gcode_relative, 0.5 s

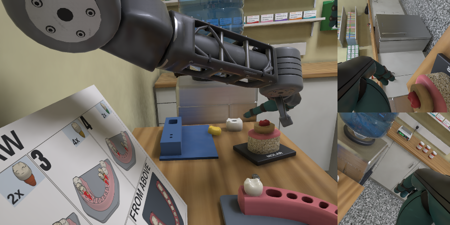R 590 -160 344, 0 0 -100, 100 0 0, 96, tips 15 -12 123, 21 106 124, 4 106 125, -13 107 122. L 582 27 131, 74 29 -60, -38 92 -2, 96, tips 15 10 124, 23 -103 125, 6 -104 125, -10 -40 66. Base. Camera -13 237 323, 95 9 -29, 7 -99 -8

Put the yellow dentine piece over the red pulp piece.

T2 G91 G1 X-4.4 Y29.8 Z11.4 A-6.2 B5.9 C10.9 S65.8
T2 M100 (thumb) 0.1 -13.1 0.5
T2 M100 (index) -0.1 7.9 0.0
T2 M100 (middle) 0.0 6.7 0.1
T2 M100 (ring) 0.0 0.0 -2.1
